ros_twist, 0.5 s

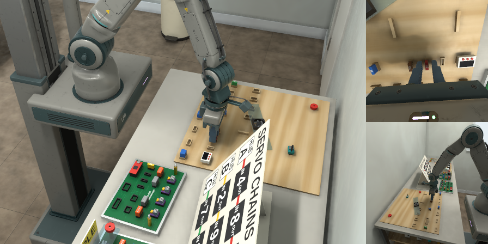R 465 -64 880, 0 0 -100, -2 -100 0, 21. Base. Camera 653 -1046 1835, -21 71 -67, 96 28 0

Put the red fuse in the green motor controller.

twist: {linear: {x: 0.000, y: 0.000, z: -0.001}, angular: {x: 0.00, y: 0.00, z: 0.00}}
gripper: {position: 0.000}
cmd_vel: {linear: {x: 0.000, y: 0.000}, angular: {z: 0.000}}
